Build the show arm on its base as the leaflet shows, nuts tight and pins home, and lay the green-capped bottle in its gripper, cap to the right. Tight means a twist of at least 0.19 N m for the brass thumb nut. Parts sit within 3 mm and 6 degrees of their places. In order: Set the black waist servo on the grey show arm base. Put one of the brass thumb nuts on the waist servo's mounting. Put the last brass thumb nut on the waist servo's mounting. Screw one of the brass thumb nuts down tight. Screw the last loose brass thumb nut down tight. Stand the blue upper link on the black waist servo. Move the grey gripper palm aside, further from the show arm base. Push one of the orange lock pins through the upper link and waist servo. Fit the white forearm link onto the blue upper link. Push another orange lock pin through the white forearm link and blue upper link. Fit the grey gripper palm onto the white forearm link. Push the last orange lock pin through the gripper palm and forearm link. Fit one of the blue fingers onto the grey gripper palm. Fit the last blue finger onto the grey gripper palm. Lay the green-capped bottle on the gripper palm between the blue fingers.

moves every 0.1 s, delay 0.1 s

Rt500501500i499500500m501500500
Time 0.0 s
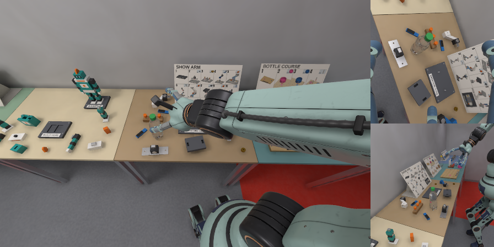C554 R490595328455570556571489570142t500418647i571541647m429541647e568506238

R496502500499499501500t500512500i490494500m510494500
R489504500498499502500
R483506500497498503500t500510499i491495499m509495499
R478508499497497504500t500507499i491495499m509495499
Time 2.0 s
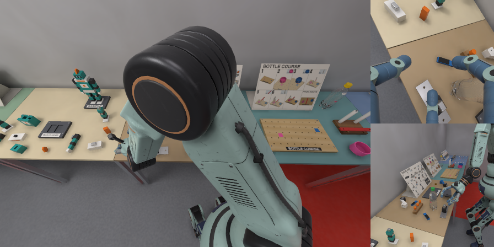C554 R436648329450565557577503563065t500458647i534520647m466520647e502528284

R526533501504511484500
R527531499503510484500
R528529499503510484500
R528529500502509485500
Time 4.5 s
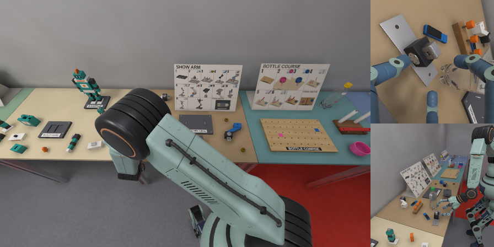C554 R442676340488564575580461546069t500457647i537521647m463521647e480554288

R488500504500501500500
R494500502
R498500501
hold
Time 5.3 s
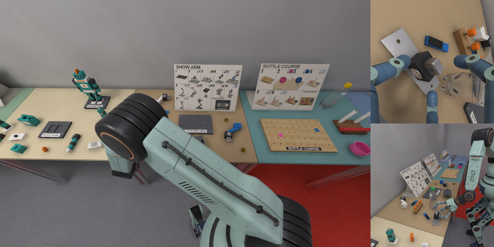C554 R437677343488564576581462544069t500457647i537521647m463521647e478557288

R498511514
R498509511
R499508508
hold
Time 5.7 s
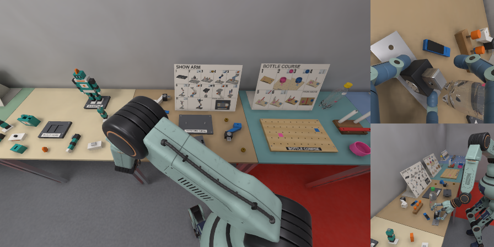C554 R436682349488564576581462544069t500457647i537521647m463521647e477562292

R500501502
R500500500
hold
Rt500510500m509495500
Rt500513500m509495502
Rt500510500m509495502
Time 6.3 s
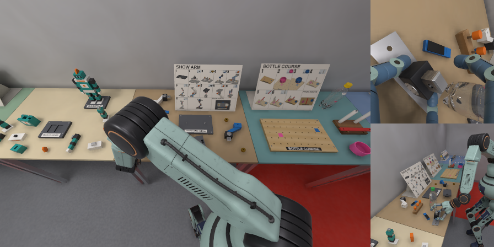C554 R436682349488564576581462544069t500458647i537521647m464521647e477563292

Rt500505500m510494500
Rt500505499m512493499
Rt500507498m512492497
Rt500509497m511492497
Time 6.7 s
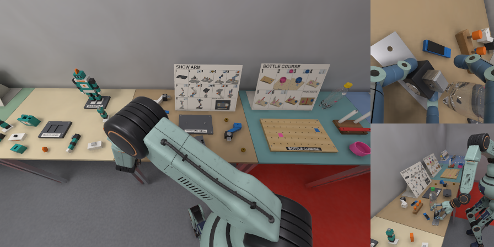C554 R436682349488564576581462544055t500468647i537521647m473517649e477563292

Rt500510497
Rt500511496
Rt500512496
hold
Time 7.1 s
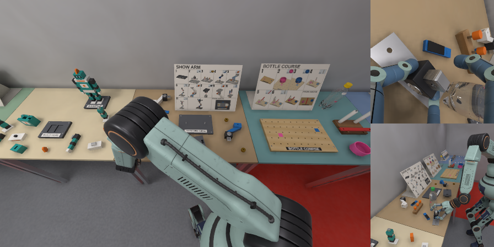C554 R436682349488564576581462544053t500469647i537521647m475518649e477563292

hold
R500490489
R501480478
R513476470
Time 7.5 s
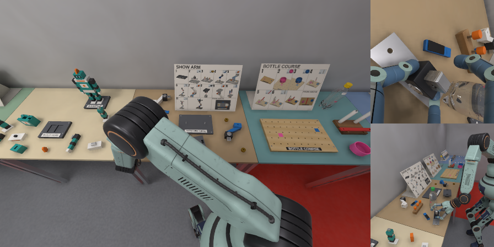C555 R436681347488564576581462545053t500471646i537521647m475519650e478562291

R528478468
R539482471500501499500
R546486476
R549487480
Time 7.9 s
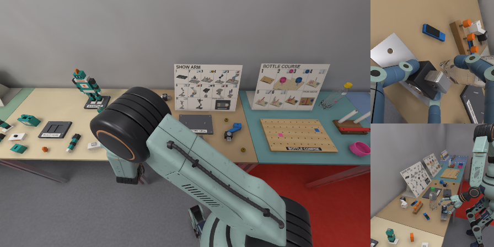C554 R444672336488564576581462545053t500471646i537521647m475520650e481550285

R550487486500501500500
R550489500500502500500
R549491516500504500500
R546493528500505500500
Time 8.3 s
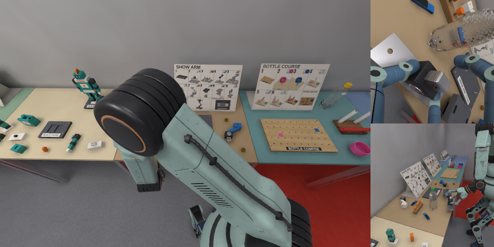C554 R467666330489564576581462544053t500471646i537521647m475520650e488541286

R544494532500505501500
R545494531500505501500
R545494530500506500500
R543497532500506500500
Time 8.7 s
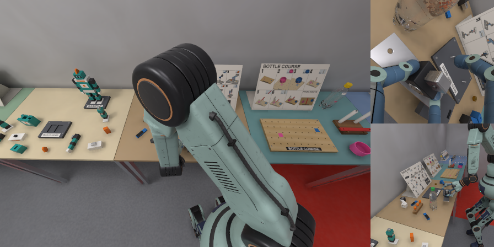C555 R487663343493564577585463538053t500471646i537521647m475520650e500537297

R538499536500506501500
R529503543499505501500
R522506549499505500500
R519506551499505500500
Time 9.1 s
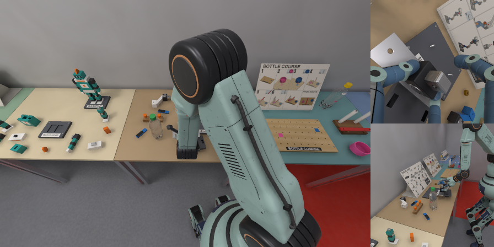C554 R503663359499564577588464531053t500471646i537521647m475520650e512537307

R519505549499504500500
R520508545499503499500
R519511538500502499500
R514514525500502500500
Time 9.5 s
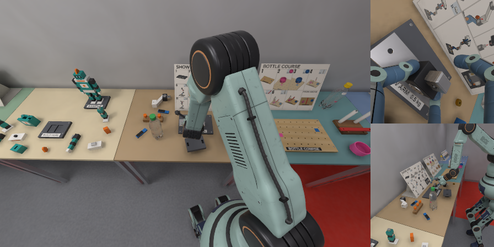C554 R512667380504566575590464526053t500471646i537521647m475520650e520541315

R507514512
R502509503
R500502500
hold
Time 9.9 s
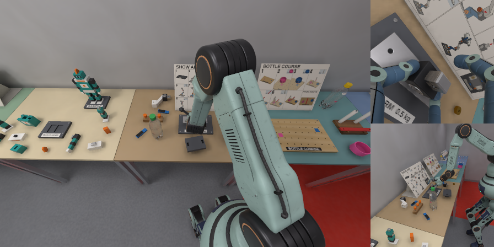C555 R516672387506566575590464525053t500471646i537521647m475520650e522547320

hold
R500501500
R501503499
R502505499499501500500
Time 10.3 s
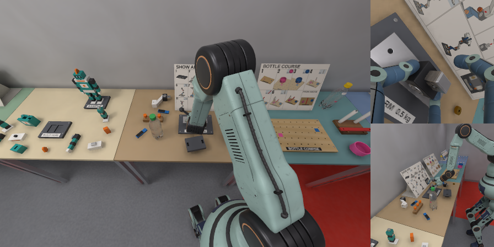C554 R516672387505566575590464525053t500471646i537521647m475520650e522547321

R502505499
R502505499499500499500
R501505500
R500505500
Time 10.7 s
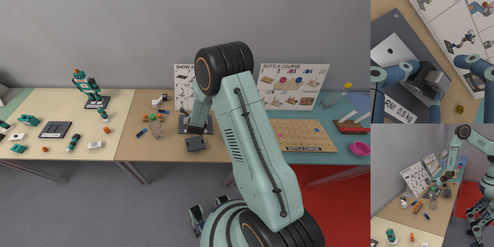C554 R517674387506566575590464524053t500471646i537521647m475520650e522548322

R500506500
R500506500
R500505500
R501505500
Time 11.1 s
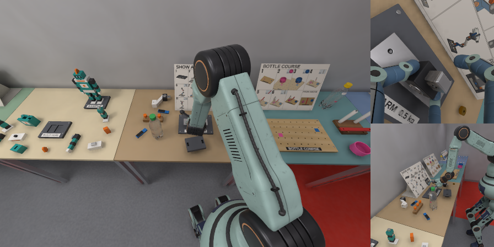C554 R517677387506567574590464525053t500471646i537521647m475520650e522551323

R501505500
R501505500
R501505499
R501505499
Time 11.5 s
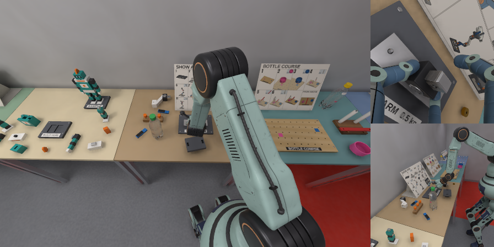C554 R517679387506567574590464525053t500471646i537521647m475520650e521553324

R501505500
R501506500
R500499500
Rt500497502
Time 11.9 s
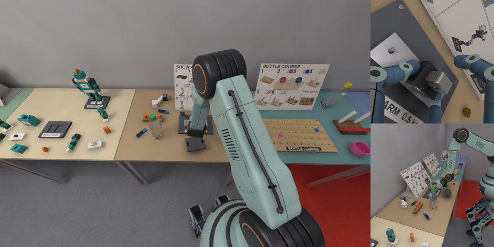C554 R518681387506566575590464525052t500472646i537521647m477521649e521554325

Rt500495502
Rt500495502
Rt500499501
Rt500503499
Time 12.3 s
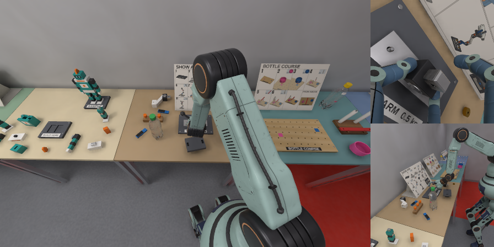C554 R518680387506567574590464525054t500466648i537521647m477518649e521553325

Rt500491499m490506500
Rt500482498m488507500
R499500500t500481499m488507500
R500501500t500496500m491504499
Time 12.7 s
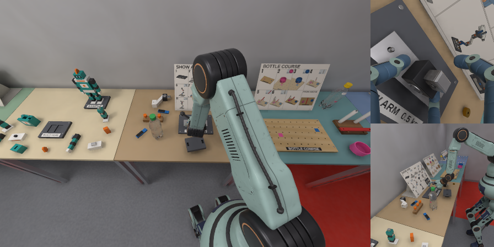C554 R518680387506567574590464525069t500453647i537521647m469522649e521553324

Rt500507500m497499498
R500500500t500509500m499497498
Rt500506500
Rt500503500m500498499
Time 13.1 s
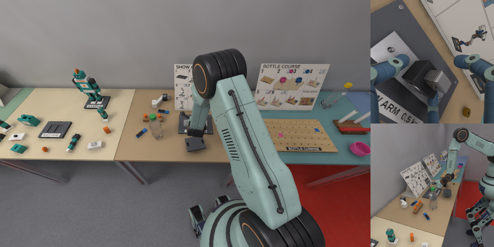C554 R518680387506567574590464525069t500456647i537521647m464522647e521554325

hold
hold
R500490496
R500481492500501500500
R500478490
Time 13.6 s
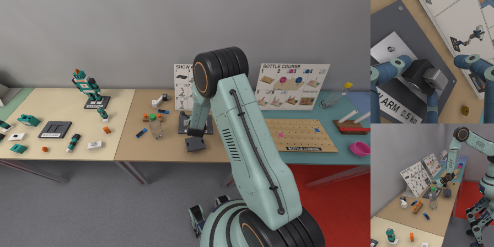C555 R518677386506567574590464525068t500458647i537521647m464521647e521552324

R500481491
R500489495
hold
hold
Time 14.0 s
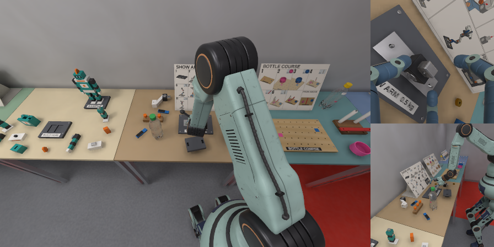C554 R518671383507567574590464524068t500458647i537521647m464521647e522545319

hold
hold
R501490502497499501500t500506500i491495500m504498500
R502481506493498502500
R503478513489496503500t500506500i495497500m504497500
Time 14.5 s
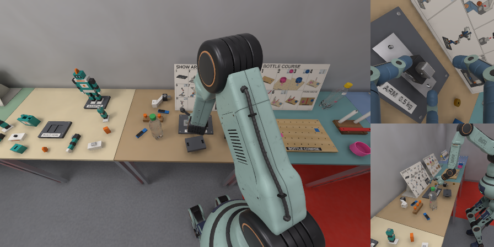C555 R518668383506569572590465526061t500461647i533519647m466520647e524543318

R505480521486494504500t500505500i497498500m504497500
R512487524484493504500t500502500i499499500m502499500
R520494523483492503500t500505498i493496498m506497498
R529500521481491502500t500501500i499500500m503499500
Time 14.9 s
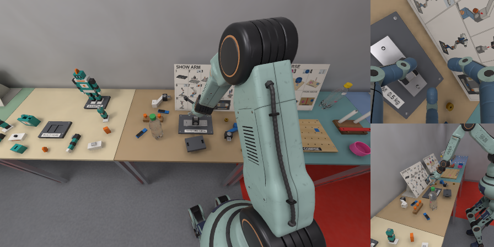C554 R521662392496582556589477540051t500467647i528516647m470517647e533535315

R535503519480490502500
R539503513482492502500
R542504507483494500500
R544507501485496497500i501500500
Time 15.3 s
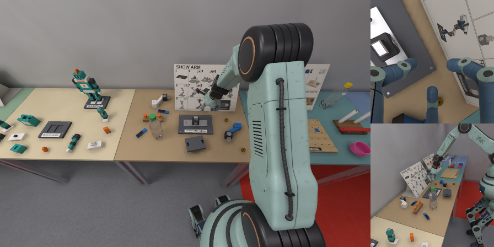C555 R537663398489594531583492556048t500468647i527516647m472516647e544539320

R545511498487498495500
R545516495488498495500
R543519494489498495500
R539520494490499494500
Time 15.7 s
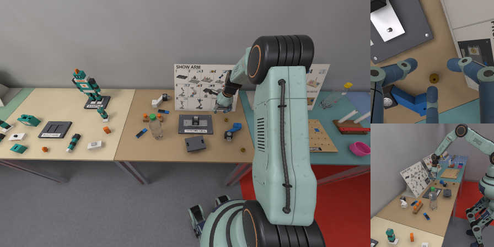C554 R556669397494599512580498560048t500468647i528516647m472516647e553546326

R532521494492499495500
R522521495494499497500
R511519498497500498500
R504511499499500499500
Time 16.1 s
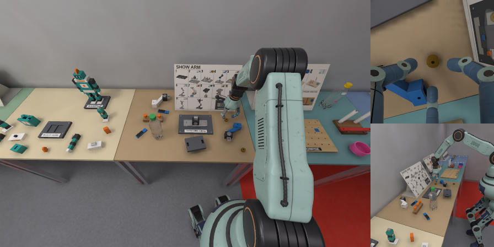C554 R569678394499600501579500561048t500468647i528516647m472516647e558555331

hold
hold
R501508500t500506500i495497500m504497500
R502517500
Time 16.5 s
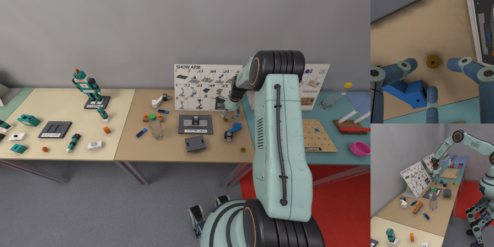C554 R569680394500600500579500561048t500468647i528516647m473516647e559557332

R502521500t500506500i495497500m504497500
R500518500t500506500i495497500m505498500
R500515500t500506500i495497500m505498500
R500511500t500506500i495497500m505498500
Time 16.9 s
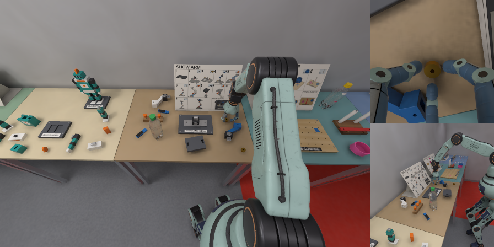C554 R570688394500600500579500561033t500476647i522512647m478513647e560562335

R500506500t500506500i495497500m504497500
Rt500506500i495497500m504497500
Rt500501500i499500500m504497500
Rt500500499m505497500
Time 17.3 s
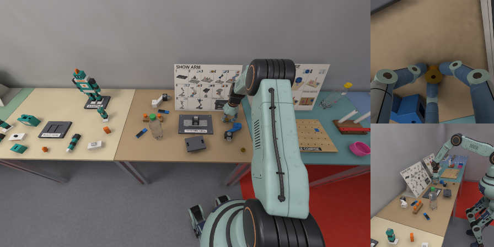C554 R570690394500600500579500561022t500482648i517510647m483510647e560564335

Rt500506497i493496497m505497497
Rt500512495i487492494m510495494
Rt500515494i483490491m514492492
Rt500513494m514492492
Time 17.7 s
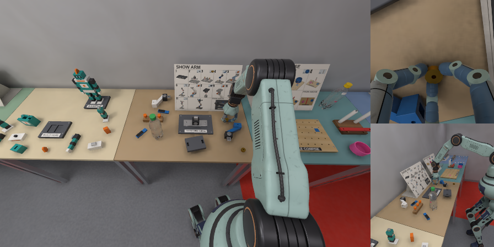C554 R570690394500600500579500561019t500484646i516510647m484509646e560564335

hold
hold
Rm514493493
R500500500
R497492500
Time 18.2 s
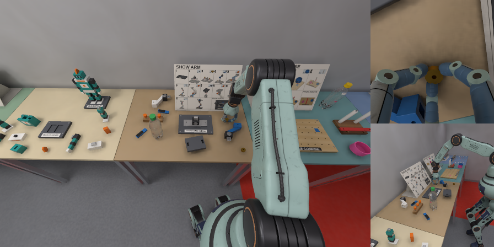C554 R570690394500600500579500561019t500485646i516510647m485509646e560564335

R492482500500498500500
R480477498500495500500
R468478495500491500500
R460482494500489500500i484488491m515494493
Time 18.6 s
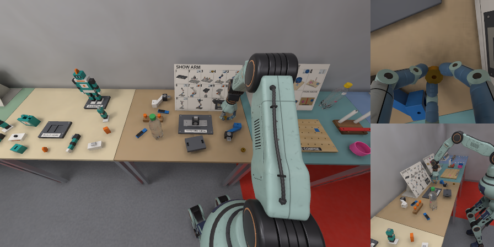C554 R564683393500600501576500566019t500485646i516510647m485509646e557559333

R457487492500488501500
R457490489500488501500
R457491488501487501500
R461495488501488501500
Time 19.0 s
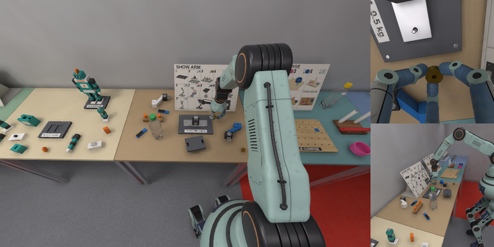C554 R545677389499600501563499578019t500485646i517510647m485509646e548552330

R467501489500490501500
R479507493500494501500
R490511496500497500500
R497509498
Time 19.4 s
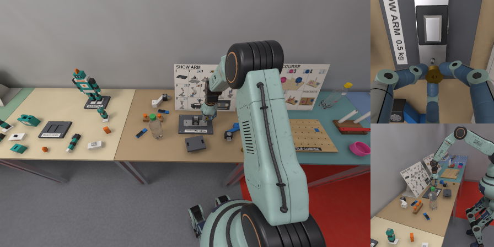C554 R534679385498600502552499585019t500485646i517510647m485509646e541550328

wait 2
R500500500
hold
R500502500500500501500
R499504500501500501500
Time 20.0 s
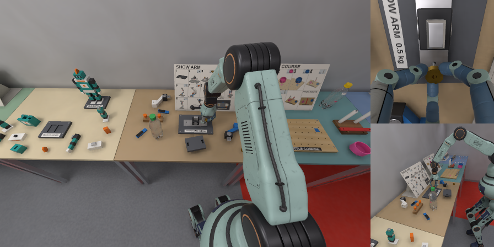C554 R533680385499600502552499585019t500485646i517510647m485509646e540551328

R499506500
R499506500501501500500
R500505501
R500505501
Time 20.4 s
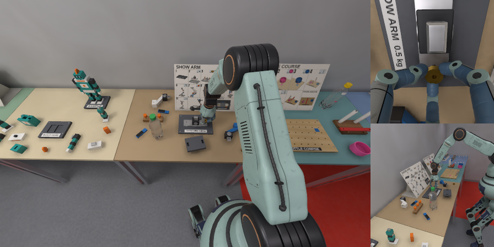C554 R533682385498600503552498585019t500485646i517510647m485509646e540552329

R500506500
R500506500
R500505500t501511495i483490490m513493493
R500505501
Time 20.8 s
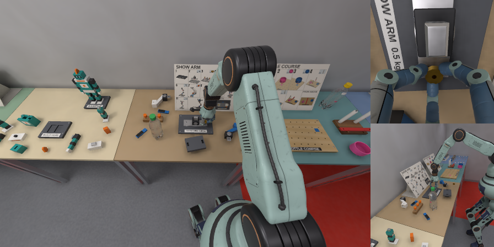C554 R533685385498600503553498585019t500485646i517510647m485509646e540554330

R500506501
R500500500
hold
hold
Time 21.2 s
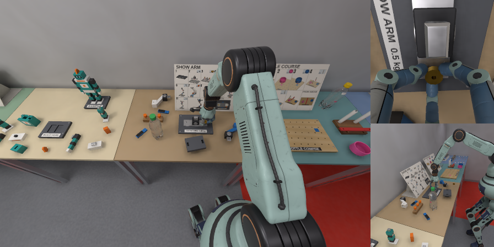C554 R533685385498600504553498585019t500484646i516510646m485509646e540554330

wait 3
Rt501508496i488492494m510496495
Rt500502499i496498499m503499499
Rt500499500i501501500m499501500
Rt500497500i503502500m497501500
Rt500494500i504502500m496502500
Rt500488500i509504500m491505501
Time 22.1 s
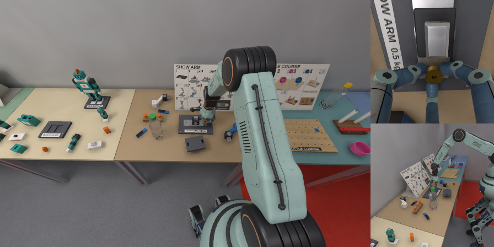C554 R533685385498600503553498585022t500483647i518511647m483510646e540554330

Rt500491500i505502500m494504501
hold
hold
hold
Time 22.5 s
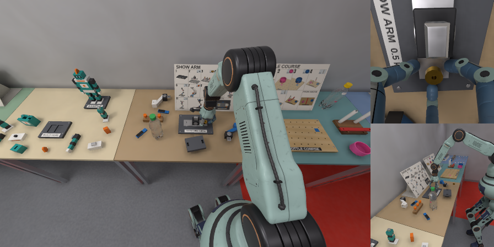C554 R533685385498600503553498585040t500472647i524514647m476514647e540554330

R500497500
R500488500
R500480500t500501500
R500477500
R501480499
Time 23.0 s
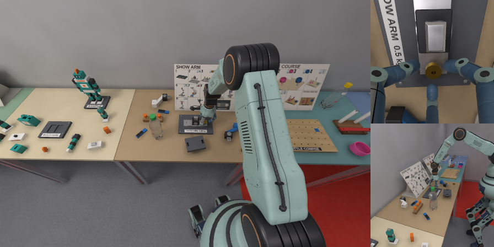C555 R533682385498600504553498585040t500472647i524514647m476514647e540551328

R501489500
R500497500
hold
hold
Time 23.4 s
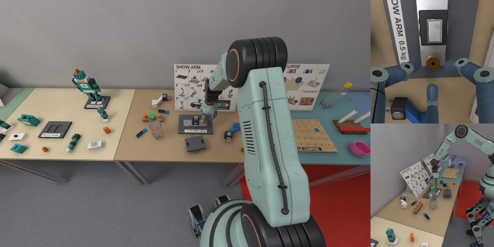C554 R533675385498600504553498585039t500473646i524514647m476514647e540547326

R507493497t500495500i504502500m496502500
R517488493500501501500
R529490486499502501500
R539496479499503500500
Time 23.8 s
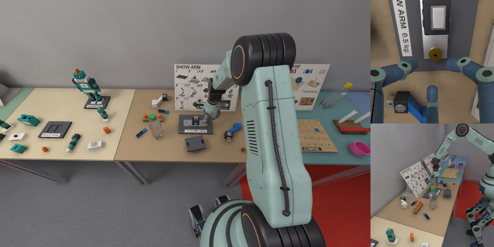C554 R536673384497600504553498585046t500469647i527515647m474515647e542544324

R542501475499503500500
R543503473499503500500
R541504471499503500500
R540503469499504500500
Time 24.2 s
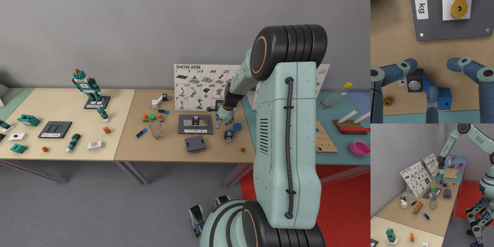C554 R556672372497600503557500582048t500468647i528516647m472516647e551539321

R538502467499504499500
R536502466499504499500
R534502463499504499500
R532502463499504499500
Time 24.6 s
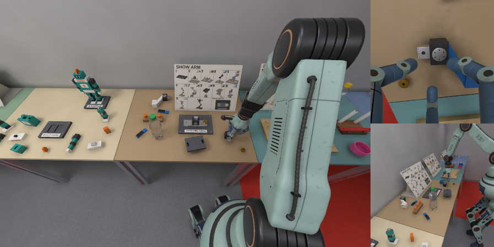C554 R573674358497600502562500578048t500468647i528516647m472516647e560535317

R529505463499504498500
R524510466498503498500
R516514476
R508514487499501499500
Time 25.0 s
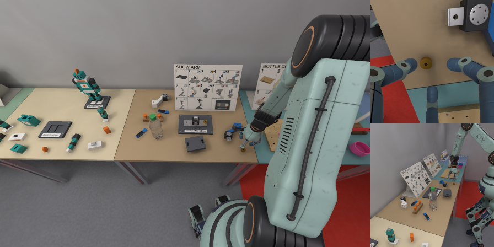C554 R584677343499600501566500575048t500468647i528516647m472516647e568533314

R503509494
hold
hold
hold
